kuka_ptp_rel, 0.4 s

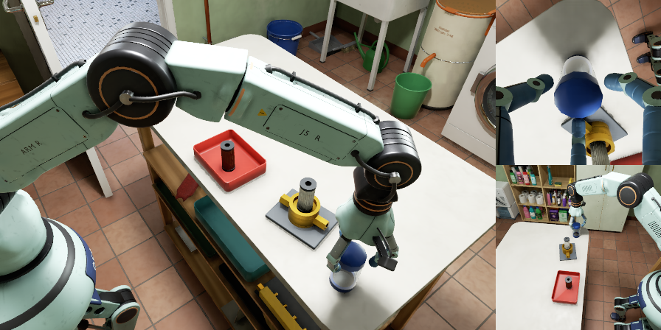R joints 36 45 64 5 66 -163, 499 -370 106, -1 0 -100, -58 81 1, 65, tips 0 -40 147, 36 20 147, -35 20 147. Torso joints 280. Camera 137 -587 720, 37 60 -71, 85 -53 -1

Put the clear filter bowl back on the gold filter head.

PTP_REL {A1 -0.02, A2 0.39, A3 0.31, A4 0.02, A5 -0.70, A6 -0.04}
GRIP(48.7)
SET_thumb({thumb_x 0.0, thumb_y 7.8, thumb_z 0.0})
SET_index({index_x -5.8, index_y -3.1, index_z 0.1})
SET_middle({middle_x 5.8, middle_y -2.1, middle_z 0.1})
